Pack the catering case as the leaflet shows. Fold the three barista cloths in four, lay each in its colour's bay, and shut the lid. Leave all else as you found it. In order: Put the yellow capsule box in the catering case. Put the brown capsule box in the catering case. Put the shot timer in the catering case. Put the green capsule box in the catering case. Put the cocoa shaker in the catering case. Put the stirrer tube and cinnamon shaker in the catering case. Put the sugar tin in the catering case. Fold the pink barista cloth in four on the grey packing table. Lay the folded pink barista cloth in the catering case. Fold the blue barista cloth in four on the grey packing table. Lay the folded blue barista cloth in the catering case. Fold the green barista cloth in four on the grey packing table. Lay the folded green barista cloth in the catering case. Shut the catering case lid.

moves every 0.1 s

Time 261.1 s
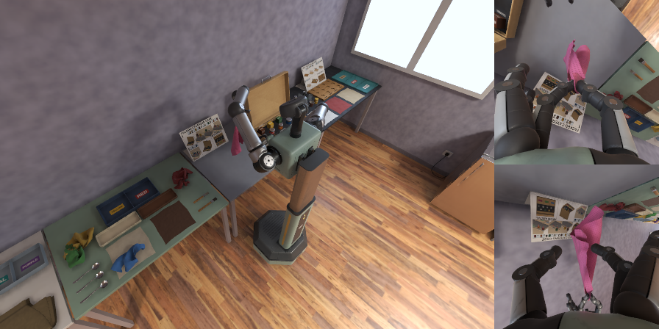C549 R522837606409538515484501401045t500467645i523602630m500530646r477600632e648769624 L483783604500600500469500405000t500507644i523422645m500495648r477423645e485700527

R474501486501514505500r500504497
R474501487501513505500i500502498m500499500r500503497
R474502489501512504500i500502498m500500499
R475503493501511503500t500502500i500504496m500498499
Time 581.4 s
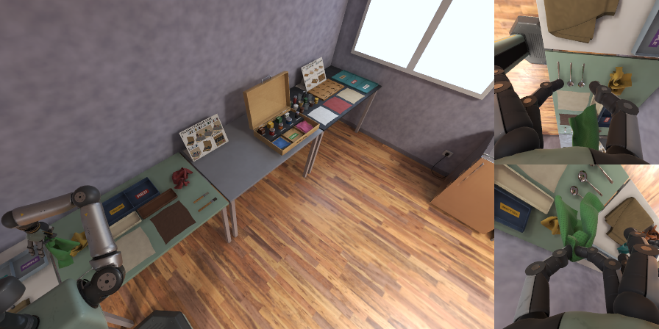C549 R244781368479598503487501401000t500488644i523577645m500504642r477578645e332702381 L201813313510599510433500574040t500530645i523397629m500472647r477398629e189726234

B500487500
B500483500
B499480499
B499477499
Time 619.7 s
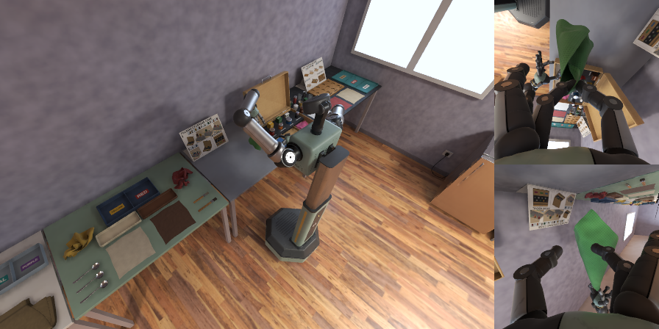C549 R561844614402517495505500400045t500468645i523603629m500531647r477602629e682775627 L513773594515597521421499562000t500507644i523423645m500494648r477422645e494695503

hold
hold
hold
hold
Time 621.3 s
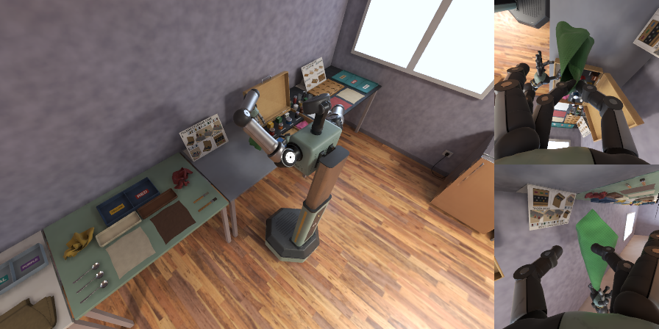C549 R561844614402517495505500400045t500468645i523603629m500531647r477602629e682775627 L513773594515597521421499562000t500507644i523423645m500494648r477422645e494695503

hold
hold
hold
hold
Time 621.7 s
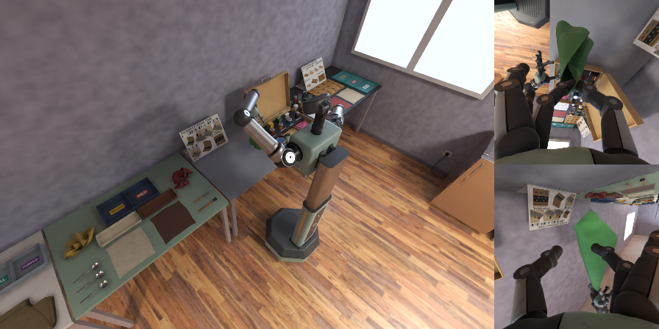C549 R561844614402517495505500400045t500468645i523603629m500531647r477602629e682775627 L513773594515597521421499562000t500507644i523423645m500494648r477422645e494695503

hold
hold
hold
hold
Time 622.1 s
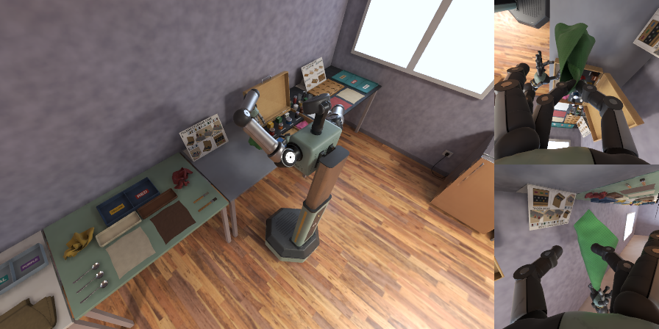C549 R561844614402517495505500400045t500468645i523603629m500531647r477602629e682775627 L513773594515597521421499562000t500507644i523423645m500494648r477422645e494695503

hold
hold
hold
hold
hold
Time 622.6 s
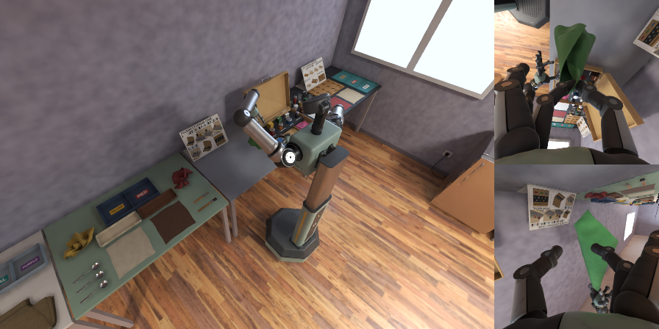C549 R561844614402517495505500400045t500468645i523603629m500531647r477602629e682775627 L513773594515597521421499562000t500507644i523423645m500494648r477422645e494695503

hold
hold
hold
hold
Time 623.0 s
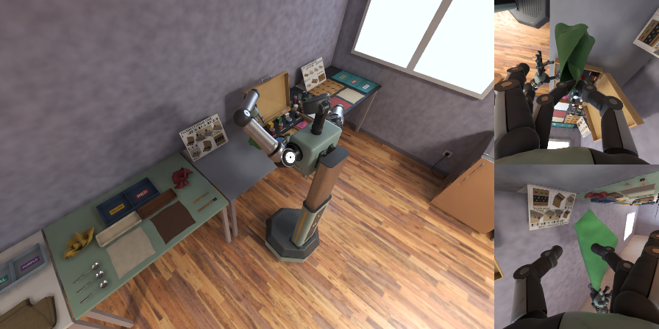C549 R561844614402517495505500400045t500468645i523603629m500531647r477602629e682775627 L513773594515597521421499562000t500507644i523423645m500494648r477422645e494695503

hold
hold
hold
hold
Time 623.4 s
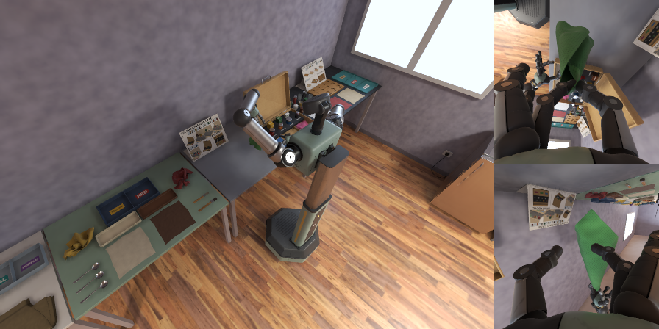C549 R561844614402517495505500400045t500468645i523603629m500531647r477602629e682775627 L513773594515597521421499562000t500507644i523423645m500494648r477422645e494695503

hold
hold
hold
hold
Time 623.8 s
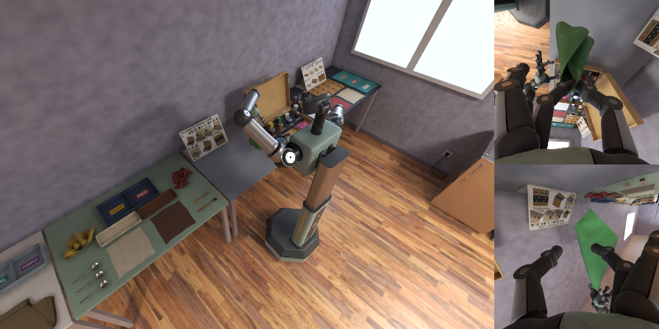C549 R561844614402517495505500400045t500468645i523603629m500531647r477602629e682775627 L513773594515597521421499562000t500507644i523423645m500494648r477422645e494695503

hold
hold
hold
hold
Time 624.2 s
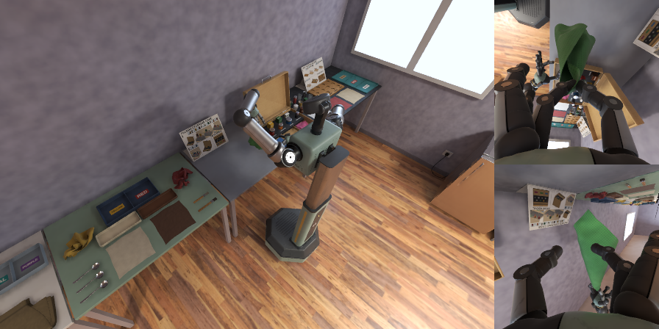C549 R561844614402517495505500400045t500468645i523603629m500531647r477602629e682775627 L513773594515597521421499562000t500507644i523423645m500494648r477422645e494695503

hold
hold
hold
hold
hold
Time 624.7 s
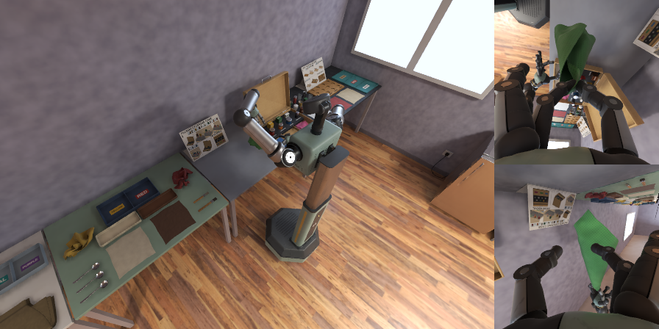C549 R561844614402517495505500400045t500468645i523603629m500531647r477602629e682775627 L513773594515597521421499562000t500507644i523423645m500494648r477422645e494695503

hold
hold
hold
hold
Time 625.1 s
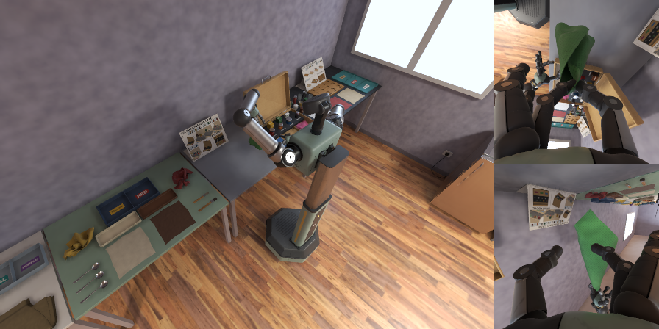C549 R561844614402517495505500400045t500468645i523603629m500531647r477602629e682775627 L513773594515597521421499562000t500507644i523423645m500494648r477422645e494695503

hold
hold
hold
hold
hold
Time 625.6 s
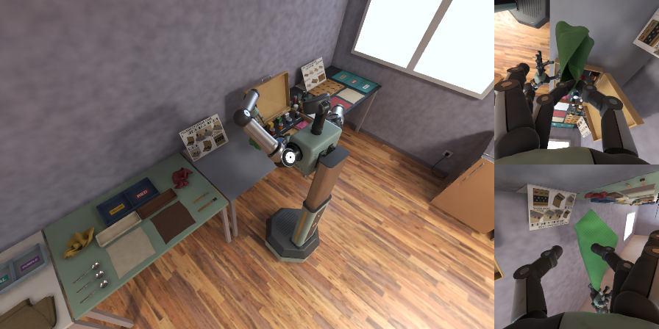C549 R561844614402517495505500400045t500468645i523603629m500531647r477602629e682775627 L513773594515597521421499562000t500507644i523423645m500494648r477422645e494695503

hold
hold
hold
hold
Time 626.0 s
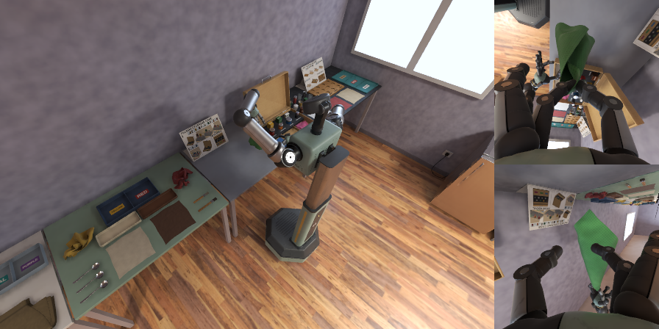C549 R561844614402517495505500400045t500468645i523603629m500531647r477602629e682775627 L513773594515597521421499562000t500507644i523423645m500494648r477422645e494695503

hold
hold
hold
hold
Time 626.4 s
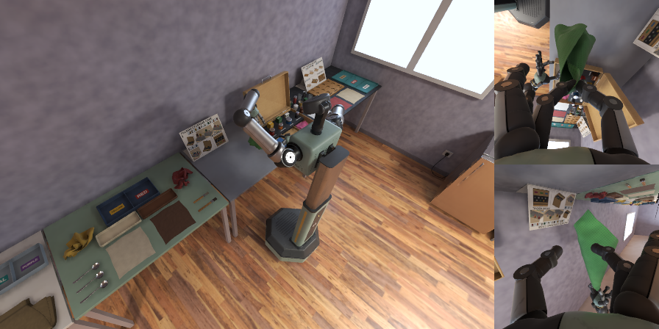C549 R561844614402517495505500400045t500468645i523603629m500531647r477602629e682775627 L513773594515597521421499562000t500507644i523423645m500494648r477422645e494695503

hold
hold
hold
hold
hold
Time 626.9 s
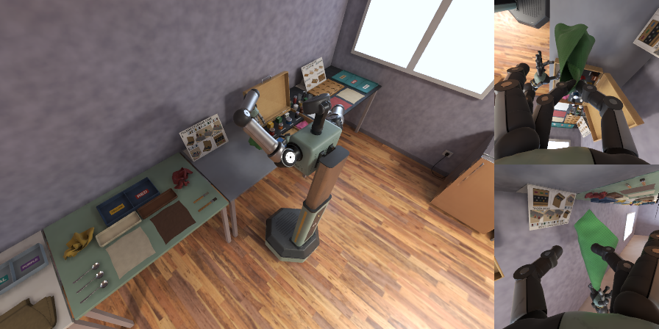C549 R561844614402517495505500400045t500468645i523603629m500531647r477602629e682775627 L513773594515597521421499562000t500507644i523423645m500494648r477422645e494695503

hold
hold
hold
hold
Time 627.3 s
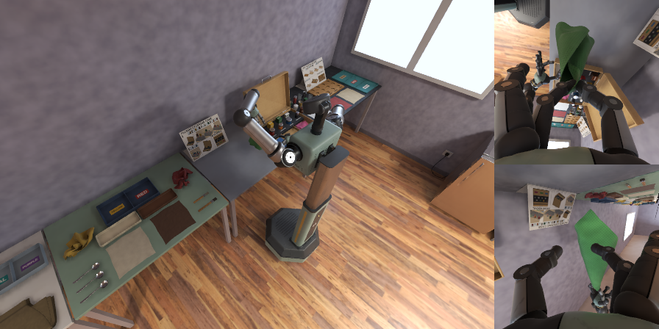C549 R561844614402517495505500400045t500468645i523603629m500531647r477602629e682775627 L513773594515597521421499562000t500507644i523423645m500494648r477422645e494695503

hold
hold
L500499498499504500500e504496504
L500499497499507501500
L501499498499510502500
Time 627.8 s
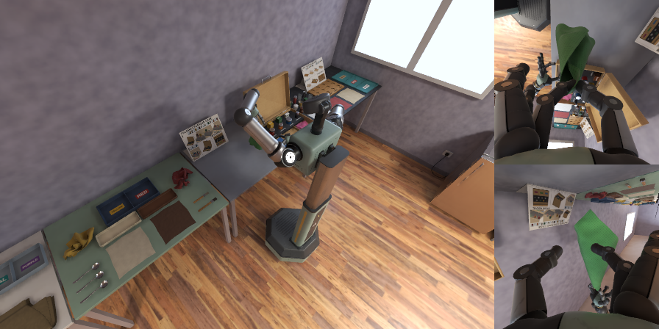C549 R561844614402517495505500400045t500468645i523603629m500531647r477602629e682775627 L513773594516597519424499565000t500507644i523423645m500494648r477422645e495693503

L501500498499513502500
L501500497499515502500
L501500497499515502500
L501499497499515501500
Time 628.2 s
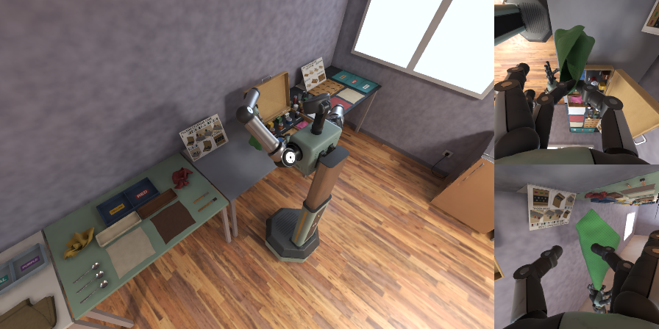C549 R561844614402517495505500400045t500468645i523603629m500531647r477602629e682775627 L514773594516598514440499580000t500507644i523423645m500494648r477422645e498691506

L501499497499514502500
L501499497500514502500
L501499498500515502500
L501499498499515502500
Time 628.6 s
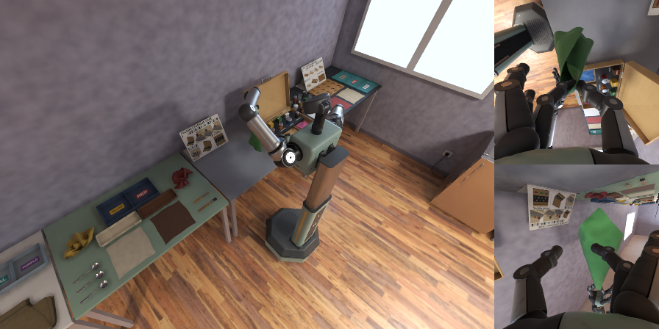C549 R561844614402517495505500400045t500468645i523603629m500531647r477602629e682775627 L514773593516598509459498591000t500507644i523423645m500494648r477422645e501689508

L502499498499514502500
L502500497499514502500
L500500497499515502500
L500499497499515502500
